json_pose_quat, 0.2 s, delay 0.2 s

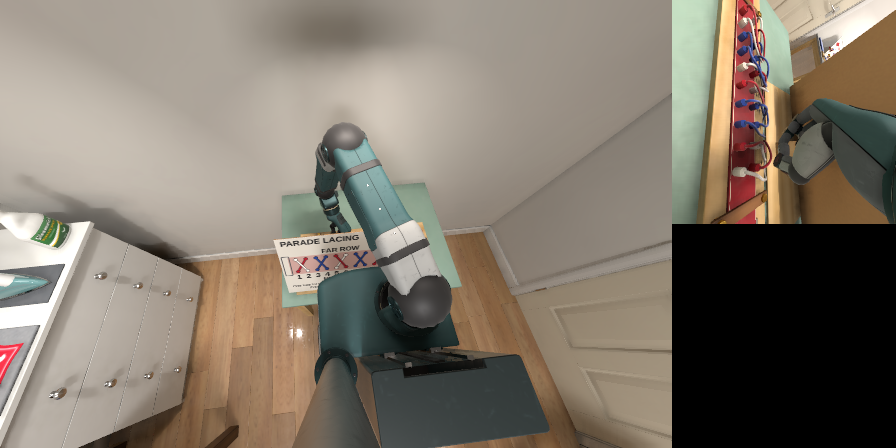R 377 122 81, -27 26 -93, -69 -72 0, 0, tips 16 40 106, 20 50 107, 6 45 63. Base. Head -6 63. Camera 3 167 965, 45 -4 -89, -10 -100 0
{"arm": {"position": [0.377, 0.122, 0.081], "rotation": [0.071, -0.911, 0.365, 0.176], "gripper": 0.000, "thumb": [0.016, 0.040, 0.106], "index": [0.020, 0.050, 0.107], "middle": [0.006, 0.045, 0.063]}, "base": [0.000, 0.000, 0.000], "head": [-0.098, 1.101]}

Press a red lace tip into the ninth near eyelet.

{"arm": {"position": [0.379, 0.105, 0.092], "rotation": [0.076, -0.904, 0.367, 0.205], "thumb": [0.018, 0.045, 0.103], "index": [0.020, 0.047, 0.104], "middle": [0.006, 0.044, 0.063]}}
